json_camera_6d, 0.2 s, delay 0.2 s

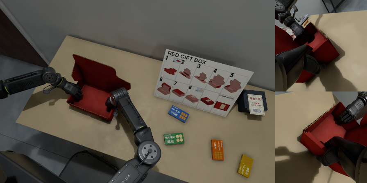R -124 96 1051, 29 46 84, -89 -19 41, 5, tips 13 32 102, 16 50 104, 4 50 105, -10 49 101, -23 49 91. L -360 28 1086, 0 39 92, -93 -33 14, 4, tips 13 -32 103, 16 -48 103, 4 -49 103, -10 -49 101, -23 -50 92. Base. Camera 1027, 0 -39 -92
{"right": {"position": [-0.124, 0.096, 1.051], "rotation": [-0.347, 0.866, -0.361, -0.892, -0.186, 0.411], "gripper": 0.005, "thumb": [0.013, 0.032, 0.102], "index": [0.016, 0.050, 0.104], "middle": [0.004, 0.050, 0.105], "ring": [-0.010, 0.049, 0.101], "little": [-0.023, 0.049, 0.091]}, "left": {"position": [-0.360, 0.028, 1.086], "rotation": [-0.360, 0.859, -0.364, -0.933, -0.331, 0.140], "gripper": 0.004, "thumb": [0.013, -0.032, 0.103], "index": [0.016, -0.048, 0.103], "middle": [0.004, -0.049, 0.103], "ring": [-0.010, -0.049, 0.101], "little": [-0.023, -0.050, 0.092]}, "base": [0.000, 0.000, 0.000]}

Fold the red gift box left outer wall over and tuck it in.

{"right": {"position": [-0.124, 0.099, 1.057], "rotation": [-0.350, 0.864, -0.362, -0.884, -0.178, 0.432], "gripper": 0.000, "thumb": [0.017, 0.060, 0.088], "index": [0.016, 0.034, 0.097], "middle": [0.003, 0.041, 0.101], "ring": [-0.010, 0.046, 0.100], "little": [-0.023, 0.049, 0.091]}, "left": {"position": [-0.359, 0.032, 1.095], "rotation": [-0.358, 0.857, -0.371, -0.934, -0.331, 0.138], "gripper": 0.000, "thumb": [0.017, -0.060, 0.088], "index": [0.017, -0.036, 0.098], "middle": [0.004, -0.045, 0.102], "ring": [-0.010, -0.045, 0.101], "little": [-0.023, -0.050, 0.092]}, "base": [0.000, 0.000, 0.000]}
